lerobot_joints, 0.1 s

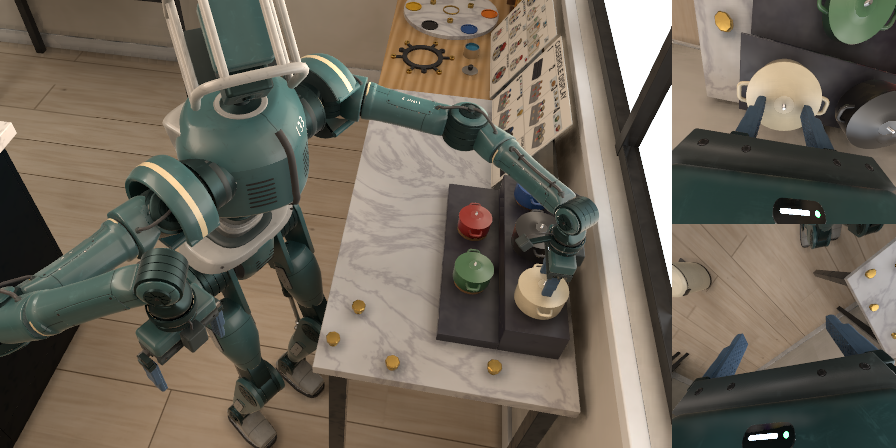R joints 44 93 -11 126 -67 115 -140, 275 -381 379, 0 0 -100, 0 100 0, 110. L joints 84 27 -87 45 86 -86 46, 625 281 178, 0 0 -100, -48 88 0, 50. Torso joints 457. Base. Camera 737 -598 1216, -41 52 -75, 78 63 1
{"right_j1.pos": 43.7, "right_j2.pos": 92.7, "right_j3.pos": -10.5, "right_j4.pos": 125.9, "right_j5.pos": -67.4, "right_j6.pos": 115.0, "right_j7.pos": -140.2, "right_grip.pos": 100, "left_j1.pos": 84.4, "left_j2.pos": 27.2, "left_j3.pos": -87.4, "left_j4.pos": 44.9, "left_j5.pos": 86.3, "left_j6.pos": -86.4, "left_j7.pos": 46.4, "left_grip.pos": 45, "t1.pos": 457.0, "forward.pos": 0.0, "left.pos": 0.0, "turn_left.pos": 0.0}

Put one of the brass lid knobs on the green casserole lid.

{"right_j1.pos": 43.7, "right_j2.pos": 92.9, "right_j3.pos": -10.6, "right_j4.pos": 126.0, "right_j5.pos": -67.3, "right_j6.pos": 114.8, "right_j7.pos": -140.3, "right_grip.pos": 100, "left_j1.pos": 85.2, "left_j2.pos": 27.5, "left_j3.pos": -87.1, "left_j4.pos": 45.9, "left_j5.pos": 86.3, "left_j6.pos": -87.4, "left_j7.pos": 47.1, "left_grip.pos": 45, "t1.pos": 457.0, "forward.pos": 0.0, "left.pos": -0.2, "turn_left.pos": 0.0}
